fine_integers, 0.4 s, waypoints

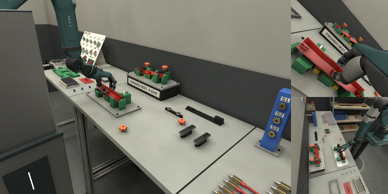R 17 -458 63, -4 -25 -97, -10 -96 25, 16, tips 16 32 124, 20 63 125, 4 64 124. Base. Camera -753 70 445, 62 -66 -42, -72 -69 3
1715,-45815,6294,28836,-1571,-451,1635,1585,3215,12360,2042,6273,12458,409,6427,12447,0,0,0

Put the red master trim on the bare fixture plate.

1586,-45567,5924,28841,-1533,-409,207,1679,4327,12046,2019,5588,12252,419,6190,12353,80,0,-2
